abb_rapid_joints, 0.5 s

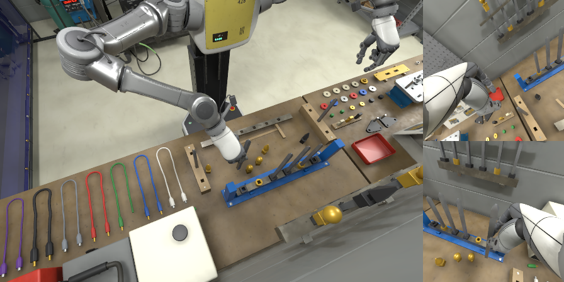R joints 89 75 -102 124 46 -35 104, 639 -178 1069, -1 42 -91, 100 0 -1, 0, tips 17 39 134, 18 60 135, 7 48 68, -11 47 60. L joints 107 99 -95 138 76 -64 68, 540 331 1202, 0 0 -100, -100 0 0, 12, tips 15 -31 134, 17 -70 135, 7 -47 80, -11 -43 72. Torso joints 763. Base. Camera 879 -390 1727, -44 18 -88, 38 92 0
T_ROB_R: MoveAbsJ [89.0,75.3,-101.7,124.2,45.8,-35.0,103.7], vmax, fine, tool0;
T_ROB_R: g_MoveTo 0.0;
T_ROB_R: Set_thumb [16.7,39.0,133.6];
T_ROB_R: Set_index [17.9,60.5,135.3];
T_ROB_R: Set_middle [7.1,48.2,68.1];
T_ROB_R: Set_ring [-10.8,46.9,60.1];
T_ROB_L: MoveAbsJ [107.0,98.7,-95.0,138.4,75.5,-63.7,67.9], vmax, fine, tool0;
T_ROB_L: g_MoveTo 11.6;
T_ROB_L: Set_thumb [15.4,-30.9,133.8];
T_ROB_L: Set_index [16.7,-70.2,135.2];
T_ROB_L: Set_middle [6.6,-47.2,79.7];
T_ROB_L: Set_ring [-10.6,-43.3,71.5];
Set_torso [762.6];
Set_base [0.0,0.0,0.0];

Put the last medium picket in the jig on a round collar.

T_ROB_R: MoveAbsJ [87.9,61.3,-100.5,110.8,45.5,-34.9,106.1], vmax, fine, tool0;
T_ROB_R: Set_thumb [20.4,69.4,119.2];
T_ROB_R: Set_index [24.1,29.8,118.7];
T_ROB_R: Set_middle [7.1,48.2,67.9];
T_ROB_R: Set_ring [-10.8,47.0,60.2];
T_ROB_L: MoveAbsJ [107.4,98.9,-94.8,138.4,76.1,-64.0,67.7], vmax, fine, tool0;
T_ROB_L: g_MoveTo 11.0;
T_ROB_L: Set_thumb [14.7,-31.1,133.8];
T_ROB_L: Set_index [16.5,-69.8,135.1];
T_ROB_L: Set_middle [6.5,-47.4,79.9];
T_ROB_L: Set_ring [-10.6,-43.0,70.8];
Set_torso [760.3];
